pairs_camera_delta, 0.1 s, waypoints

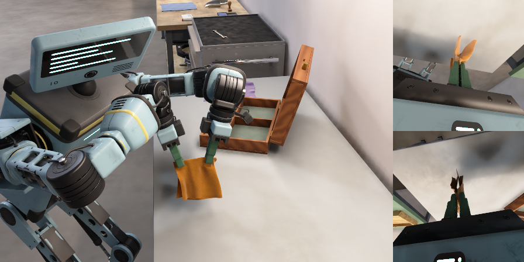R -47 85 1195, 33 85 41, -16 -38 91, 7. L 35 77 1206, -24 91 34, 15 38 -91, 2. Base. Camera 794, -4 -88 -47

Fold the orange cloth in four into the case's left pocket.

R: position x=+15 y=-5 z=-9 rotation rx=-3.7 ry=-4.9 rz=-3.4 | L: position x=+13 y=-9 z=-1 rotation rx=-3.7 ry=-5.0 rz=-3.2 grip=-2 | base forward=+0 left=+0 turn_left=+0.0
